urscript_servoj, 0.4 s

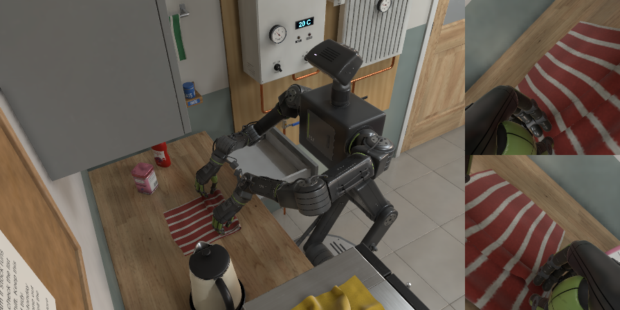R joints 31 32 -30 114 25 -88 34, 509 -187 940, 4 1 -100, 100 7 4, 11, tips 15 35 124, 21 60 125, 4 61 125, -13 62 122, -27 64 109. L joints 97 17 -117 99 49 -59 92, 525 6 940, 4 0 -100, -99 17 -3, 6, tips 15 -38 123, 21 -59 124, 4 -59 125, -13 -62 122, -28 -64 109. Torso joints 468. Base. Camera 802 875 2002, -29 -73 -62, -90 43 -9
servoj([0.5387, 0.5562, -0.5190, 1.9832, 0.4304, -1.5273, 0.5895]) # right
rq_move(226) # right
set_thumb([0.015, 0.035, 0.124]) # right
set_index([0.021, 0.060, 0.125]) # right
set_middle([0.004, 0.061, 0.125]) # right
set_ring([-0.013, 0.062, 0.122]) # right
set_little([-0.027, 0.064, 0.109]) # right
servoj([1.6989, 0.3015, -2.0375, 1.7334, 0.8583, -1.0233, 1.6012]) # left
rq_move(238) # left
set_thumb([0.015, -0.038, 0.123]) # left
set_index([0.021, -0.059, 0.124]) # left
set_middle([0.004, -0.059, 0.125]) # left
set_ring([-0.013, -0.062, 0.122]) # left
set_little([-0.028, -0.064, 0.109]) # left
set_torso([0.468])
set_base([0.000, 0.000, 0.0000])

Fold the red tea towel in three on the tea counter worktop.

servoj([0.5224, 0.5569, -0.5280, 1.9760, 0.4195, -1.5126, 0.5864]) # right
rq_move(218) # right
set_thumb([0.015, 0.033, 0.124]) # right
set_index([0.021, 0.061, 0.126]) # right
set_ring([-0.013, 0.063, 0.122]) # right
set_little([-0.028, 0.063, 0.109]) # right
servoj([1.6726, 0.2977, -2.0440, 1.7225, 0.8296, -1.0181, 1.6131]) # left
rq_move(218) # left
set_thumb([0.015, -0.032, 0.124]) # left
set_index([0.021, -0.061, 0.124]) # left
set_middle([0.004, -0.061, 0.125]) # left
